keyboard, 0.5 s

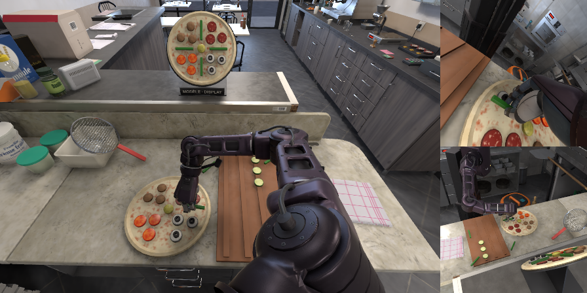R -90 567 303, 0 100 0, -25 0 -97, 6, tips 13 29 104, 20 46 105, 5 48 105, -9 36 47, -18 35 43. Base. Head -48 44. Camera 630, 0 70 71, 100 0 0

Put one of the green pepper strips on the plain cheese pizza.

> a15 f34 w8 q8 x6
